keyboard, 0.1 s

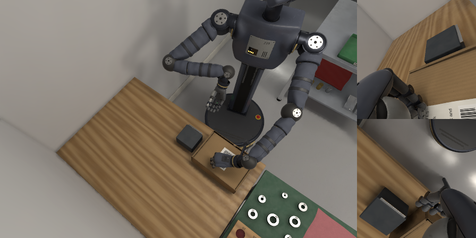R 113 1175 653, -53 38 -76, 21 93 31, 90, tips 15 -6 125, 21 99 126, 4 99 126, -13 100 121, -28 100 105. L 146 1287 378, -22 97 6, 93 22 -28, 0, tips 14 -45 123, 21 -51 126, 4 -49 125, -12 -51 122, -28 -52 109. Base. Camera 1386, -4 89 44, 100 5 0

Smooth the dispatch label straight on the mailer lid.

R> x1 L> d3 s3
